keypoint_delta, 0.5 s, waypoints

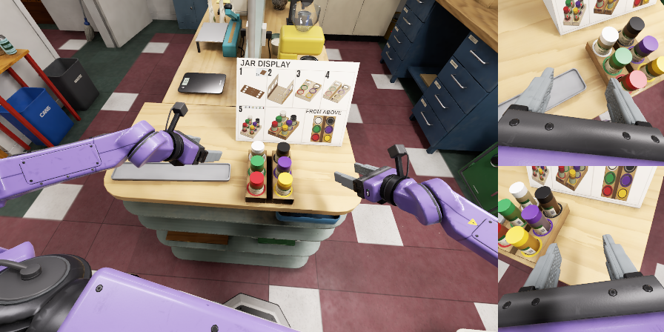R 280 508 348, -35 59 73, 90 0 43, 60. L -121 474 407, 44 71 55, 79 0 -62, 75. Base. Camera 661, 0 81 59, 100 0 0

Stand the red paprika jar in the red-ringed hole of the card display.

done
